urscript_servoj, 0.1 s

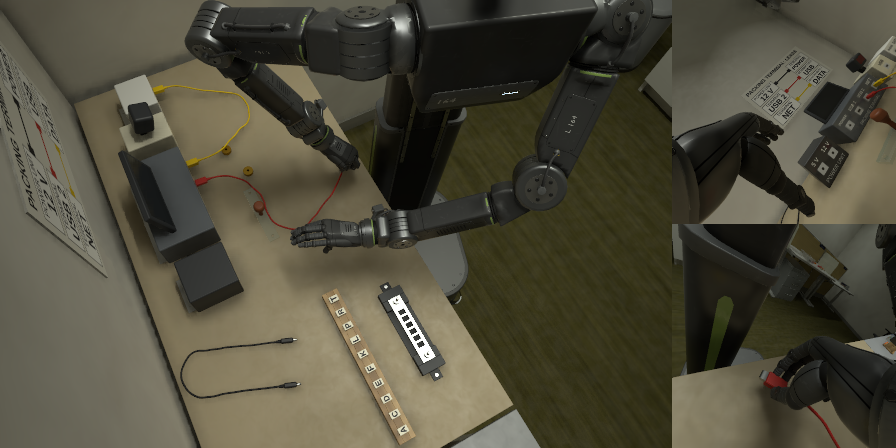R joints -66 56 -31 112 61 5 -60, -32 -211 52, -10 7 -99, 55 84 0, 11, tips 12 28 104, 21 51 105, 6 53 105, -8 35 48, -18 34 44. L joints 38 -13 -112 62 -133 -19 168, 218 -334 144, 5 -74 -67, 20 67 -72, 81, tips 13 10 103, 18 -89 104, 3 -90 105, -11 -90 102, -24 -88 86. Torso joints 865. Base. Camera 663 -358 1198, -41 7 -91, 16 99 1
servoj([-1.1518, 0.9766, -0.5338, 1.9479, 1.0591, 0.0951, -1.0393]) # right
rq_move(219) # right
set_thumb([0.012, 0.028, 0.104]) # right
set_index([0.021, 0.051, 0.105]) # right
set_middle([0.006, 0.053, 0.105]) # right
set_ring([-0.008, 0.035, 0.048]) # right
set_little([-0.018, 0.034, 0.044]) # right
servoj([0.6695, -0.2207, -1.9516, 1.0789, -2.3273, -0.3371, 2.9297]) # left
rq_move(0) # left
set_thumb([0.013, 0.010, 0.103]) # left
set_index([0.018, -0.089, 0.104]) # left
set_middle([0.003, -0.090, 0.105]) # left
set_ring([-0.011, -0.090, 0.102]) # left
set_little([-0.024, -0.088, 0.086]) # left
set_torso([0.865])
set_base([0.000, 0.000, 0.0000])

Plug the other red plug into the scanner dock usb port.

servoj([-1.1864, 1.1070, -0.5439, 2.0189, 1.1981, 0.1104, -1.1812]) # right
rq_move(255) # right
set_thumb([0.015, 0.051, 0.095]) # right
set_index([0.018, 0.039, 0.101]) # right
set_middle([0.005, 0.043, 0.101]) # right
set_ring([-0.008, 0.034, 0.048]) # right
servoj([0.6696, -0.2204, -1.9514, 1.0797, -2.3270, -0.3362, 2.9294]) # left
set_middle([0.003, -0.089, 0.105]) # left
set_base([0.000, 0.000, 0.0003])
